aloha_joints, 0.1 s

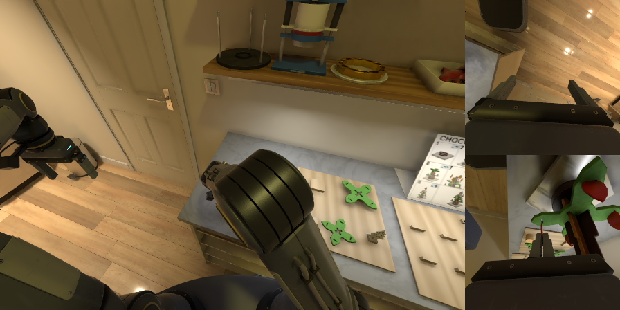R joints -67 53 -40 105 -17 62 130, 382 -86 992, 3 -57 -82, 100 6 0, 3. L joints 4 11 -25 78 -13 82 -28, 400 464 1164, 0 0 -100, 0 100 0, 110. Torso joints 568. Base. Camera 53 0 1584, 70 -2 -71, -3 -100 0
[0.071, 0.193, -0.435, 1.362, -0.229, 1.438, -0.481, 1.00, -1.170, 0.923, -0.690, 1.824, -0.297, 1.088, 2.273, 0.02, 0.568, 0.000, 0.000, 0.000]

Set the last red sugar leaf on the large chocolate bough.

[0.071, 0.193, -0.435, 1.362, -0.229, 1.439, -0.481, 1.00, -1.166, 0.929, -0.688, 1.821, -0.296, 1.085, 2.273, 0.05, 0.568, 0.000, 0.000, 0.000]
